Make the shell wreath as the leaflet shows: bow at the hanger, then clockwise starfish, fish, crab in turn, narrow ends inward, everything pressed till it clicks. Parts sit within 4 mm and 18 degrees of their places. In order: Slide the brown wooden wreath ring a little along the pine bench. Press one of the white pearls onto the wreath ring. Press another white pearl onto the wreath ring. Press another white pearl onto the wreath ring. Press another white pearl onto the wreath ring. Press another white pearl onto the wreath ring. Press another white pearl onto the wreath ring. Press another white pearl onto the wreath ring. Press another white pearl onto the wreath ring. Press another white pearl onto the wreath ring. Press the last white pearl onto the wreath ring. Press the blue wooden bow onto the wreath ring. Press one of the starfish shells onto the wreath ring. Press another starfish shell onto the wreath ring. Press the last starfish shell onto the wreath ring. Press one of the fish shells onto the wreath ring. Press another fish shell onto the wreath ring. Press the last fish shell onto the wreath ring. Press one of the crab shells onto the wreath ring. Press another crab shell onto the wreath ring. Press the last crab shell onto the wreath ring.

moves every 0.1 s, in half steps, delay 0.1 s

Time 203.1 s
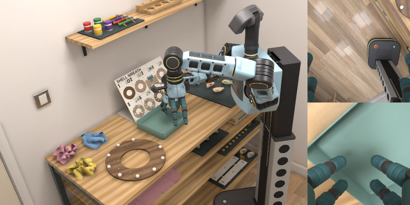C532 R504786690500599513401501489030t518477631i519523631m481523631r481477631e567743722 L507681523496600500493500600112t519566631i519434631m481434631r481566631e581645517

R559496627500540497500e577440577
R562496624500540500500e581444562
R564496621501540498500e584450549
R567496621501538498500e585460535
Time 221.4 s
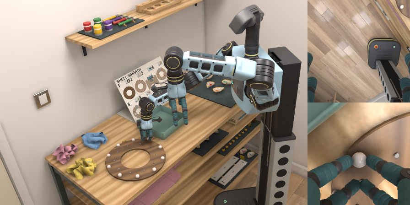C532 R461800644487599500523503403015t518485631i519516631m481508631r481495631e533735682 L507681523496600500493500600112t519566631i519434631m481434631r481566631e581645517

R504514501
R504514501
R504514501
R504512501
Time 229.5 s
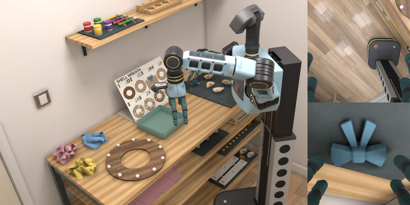C532 R544800806467593514463501407087t518449631i519552631m481552631r481448631e601734732 L507681523496600500493500600112t519566631i519434631m481434631r481566631e581645517

R500506497
hold
hold
hold
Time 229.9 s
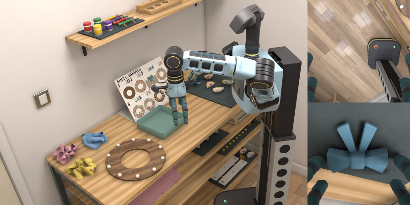C532 R543803805467593515463502407087t518449631i519552631m481552631r481448631e600735732 L507681523496600500493500600112t519566631i519434631m481434631r481566631e581645517

Rt500512500i500487500m500489500r500512500
Rt500513500
Rt500512500i500487500m500489500r500511500
Rt500501500i500498500m500501500r500499500
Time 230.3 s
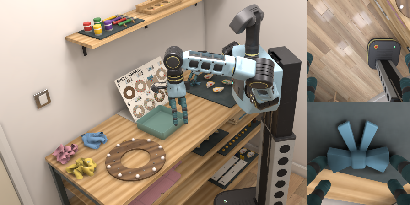C532 R543803806467593515463502407073t518456631i519545631m481546632r481455631e600735732 L507681523496600500493500600112t519566631i519434631m481434631r481566631e581645517

Rt500506500i500489500m500494500r500506500
Rt500512499i500479499m500485499r500515499
Rt500517498i500473497m500478497r500523497
hold
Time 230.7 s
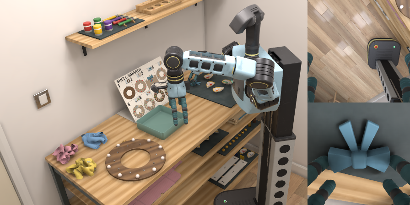C532 R543803805467593515463502407071t518457631i519544631m481535631r481466631e600735732 L507681523496600500493500600112t519566631i519434631m481434631r481566631e581645517

Rt500521497i500468495m500485496r500516496
Rt500517499i500474497m500496499r500504499
Rt500513499i500479498m500505501r500495501
Rt500510500i500483499m500511503r500488503
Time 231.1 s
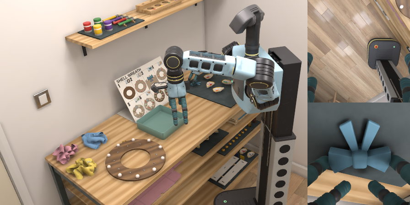C532 R543803805467593515463502407070t518458631i519544631m481520628r481482628e600735732 L507681523496600500493500600112t519566631i519434631m481434631r481566631e581645517

Rt500509500i500486499m500513502r500487502
Rt500507501i500488500m500511502r500489502
R501496498i500489500m500508501r500492501
R501478498t500511500i500483499m500499500r500500499
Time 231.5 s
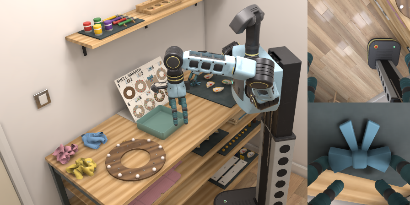C532 R543803805467593515463502407071t518457631i519545631m481533631r481469631e600735732 L507681523496600500493500600112t519566631i519434631m481434631r481566631e581645517

R498458496t501516498i500476497m500490498r500509498
R494432488500504500500t501520497i500469495m500482496r500518496
R487416472500508500500t500520497i500468495
R472416442500514500500t500518498i500471496m500493499r500507499
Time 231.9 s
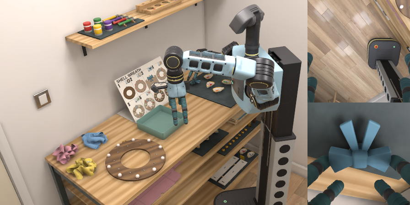C532 R542796805467593516462502408070t519459631i519545631m481523629r481478629e604734732 L507681523496600500493500600112t519566631i519434631m481434631r481566631e581645517

R455426413499516502500t500513499i500477498m500505501r500495501
R438448392499518502500t500510500i500482499m500511503r500489503
R431466381499520502500t500508500i500485500m500513503r500487503
R426484377497520500500t500507500i500487500m500512502r500488502
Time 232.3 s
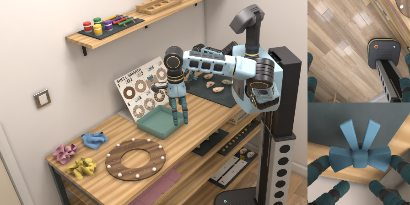C532 R535784791469593520453503412070t519458631i519545631m481525630r481476630e610736729 L507681523496600500493500600112t519566631i519434631m481434631r481566631e581645517

R425492376497520500500i500488500
R426498375497520500500t500510500i500483500m500501500r500499500
R426498372499518502500t500514499i500477498m500492499r500508499
R427498373499518502500t500519498i500469496m500484497r500516497
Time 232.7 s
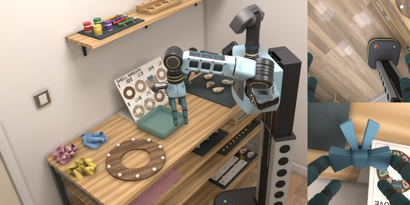C532 R524783772471593523443503418071t519458631i519545631m481534631r481467631e608738727 L507681523496600500493500600112t519566631i519434631m481434631r481566631e581645517

R426496375499518502500t500520497i500468495m500484496r500516496e447524493
R425498376499520502500t500518498i500472496m500492498r500508498
R425498376499520502500t500514499i501478498m500504501r500496501
R428498376499520502500t500510500i501482499m500511503r500489503
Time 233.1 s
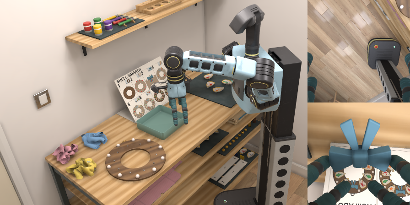C532 R510783748474593527433503426070t519459631i519545631m481519628r481482628e597743726 L507681523496600500493500600112t519566631i519434631m481434631r481566631e581645517

R430498375499518502500t500508499i501485499m500513502r500487502
R432498374497518500500t500507500i501487500m500512502r500489502
R432498374497518500500t500506500i501489500m500509501r500491501
R433496372499518502500t500509500i501486499m500503500r500498500
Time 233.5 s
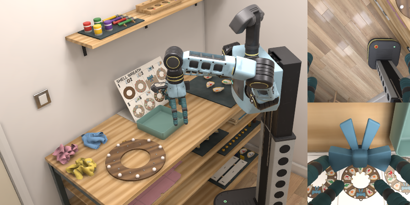C532 R499783729477593529426503433071t519458631i519545631m481530631r481471631e586746724 L507681523496600500493500600112t519566631i519434631m481434631r481566631e581645517

R431496371499518502500t500513499i501479498m500494499r500506499
R430496373499518502500t500518498i501471496m500485497r500515497
R430498373499518502500t500520497i501469495m500483496r500517496
R429496374499520502500t500519498i501471496m500490498r500510498
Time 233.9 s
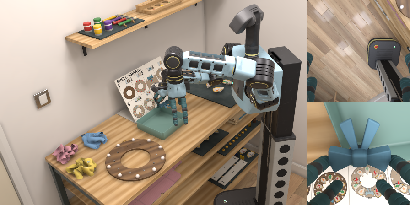C532 R488783708481593531418503442070t519458631i519544631m481529631r481472630e568750713 L507681523496600500493500600112t519566631i519434631m481434631r481566631e581645517

R429496377499520502500t500514499i501477498m500501500r500498500
R431498381499518502500t500511500i501482499m500510502r500490502
R436504388499518502500t500509500i501485499m500513502r500487502
R447512406499516502500t500507500i501487500m500512502r500488502
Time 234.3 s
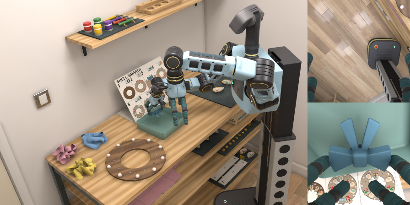C532 R474783684485593534411503454070t519458631i519544631m481525630r481476629e549749692 L507681523496600500493500600112t519566631i519434631m481434631r481566631e581645517

R461518428499512502500t500507500i501489500m500509501r500491501
R478516457t500509500i501485500m500502501r500498501
R491510483498502503500t500513499i501478498m500494499r500506499
R500504497t500519498i501470496m500484497r500515497
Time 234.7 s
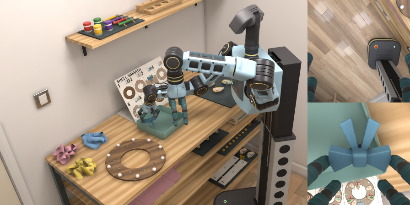C532 R468785672488593535408503460071t519458631i519545631m481534631r481467631e543746684 L507681522496600500493500600112t519566631i519434631m481434631r481566631e582645517

R503500502499500502500t500520498i501469496m500484497r500516497
Rt500518498i501472496m500491498r500509498
Rt500514499i501478498m500503501r500497501
R502500501t500509500i502484499m500512502r500488502 B503502500
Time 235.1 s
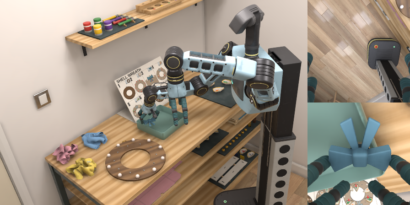C532 R467785672487593534408502460069t519459631i519544631m481520629r481481628e543746683 L507681523496600500493500600112t519566631i519434631m481434631r481566631e581645517

Rt500508500i502487499m500514502r500486502 B511509500
Rt500506500i502488500m500512502r500488502 B521519500
Ri502489500m500508501 B532528500
Rt500510500i502483499m500499500r500501500 B540535500
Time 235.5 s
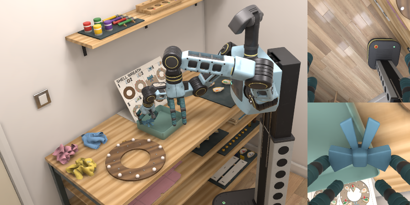C532 R463785667487593534408501460071t519458631i519545631m481533631r481468631e536746676 L503680519495600499493500600112t519566631i519434631m481434631r481566631e574645509

Rt500515499i502476498m500490499r500510499 B545539500
Rt500520497i502468495m500482496r500518496 B546540500
Ri502468495 B544538500
Rt500516499i502474497m500495499r500505499 B538533500
